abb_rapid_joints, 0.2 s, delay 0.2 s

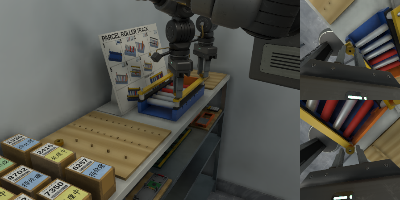R joints 104 12 -112 112 -67 5 121, 453 -89 926, 1 1 -100, 93 -38 1, 36. L joints 104 24 -111 135 -70 -2 75, 377 169 926, 0 0 -100, 83 -56 0, 26. Torso joints 730. Camera -162 825 1247, 66 -64 -38, -70 -72 0
T_ROB_R: MoveAbsJ [104.3,11.8,-111.9,112.4,-67.1,5.3,121.2], vmax, fine, tool0;
T_ROB_R: g_MoveTo 36.1;
T_ROB_L: MoveAbsJ [104.3,23.7,-111.5,135.0,-69.6,-1.6,74.6], vmax, fine, tool0;
T_ROB_L: g_MoveTo 25.8;
Set_torso [730.1];

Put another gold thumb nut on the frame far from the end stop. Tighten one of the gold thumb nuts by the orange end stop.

T_ROB_R: MoveAbsJ [107.3,10.8,-116.6,112.7,-61.8,6.8,63.4], vmax, fine, tool0;
T_ROB_L: MoveAbsJ [104.0,23.9,-111.3,134.8,-69.7,-1.6,28.5], vmax, fine, tool0;
T_ROB_L: g_MoveTo 12.8;
